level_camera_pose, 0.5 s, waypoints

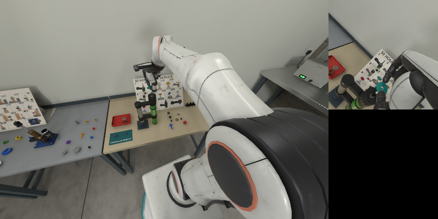R -83 404 552, -1 100 2, -45 -2 89, 14, tips 24 41 155, 25 89 157, 9 64 89, -15 61 80, -31 59 73. Base. Head -23 48. Camera 1521, 0 74 68, 100 0 0
R479601388499600502455498589014t500500500i500500500m500500500r500500500l500500500 B500500500 E500500

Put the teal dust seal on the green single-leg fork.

R480604387500600500455500589000t500504498i501496498l501499500
